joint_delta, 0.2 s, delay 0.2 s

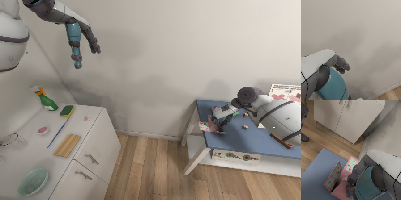R joints 57 58 -40 94 82 -82 -61, 640 -412 55, -2 -30 -95, 10 95 -30, 0, tips 22 49 152, 30 64 154, 6 66 154. L joints 86 54 -26 125 67 -113 47, 600 291 494, 0 0 -100, -100 0 0, 119, tips 21 14 152, 30 -130 154, 6 -130 154. Torso joints 495. Base. Camera 188 8 667, 72 6 -69, 9 -100 0

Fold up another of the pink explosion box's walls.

R496496501495503506496501t502518493i498485493m499494497 L501499500500500500500500 B500500500
